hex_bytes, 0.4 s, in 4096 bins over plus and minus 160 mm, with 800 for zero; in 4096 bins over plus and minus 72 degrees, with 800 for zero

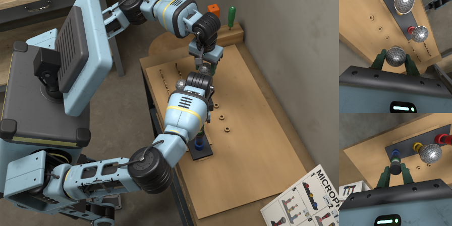R 32 1100 696, 1 100 -1, -20 1 98, 30. L 64 1055 898, 0 100 0, -85 0 53, 50. Base. Camera 1291, -5 83 56, 100 6 0

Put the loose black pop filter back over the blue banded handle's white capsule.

8057FF8A7800800800FF0800800800800800800A2F800800800
